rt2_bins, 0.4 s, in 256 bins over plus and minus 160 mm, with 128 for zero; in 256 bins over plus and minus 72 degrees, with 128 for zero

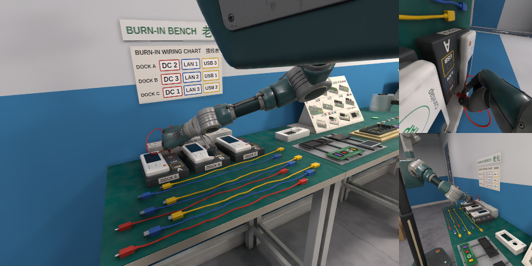R 593 -165 69, 81 -23 -55, 25 97 -3, 1, tips 16 35 125, 16 57 126, 6 45 63, -10 43 56, -22 42 51. Base. Camera -6 211 345, 70 -64 -31, -69 -72 -7

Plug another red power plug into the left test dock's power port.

0 128 130 122 130 130 128 255 128 128 128 128 128 128 128 128 128 128 128 128 128 128 128 128 128 128
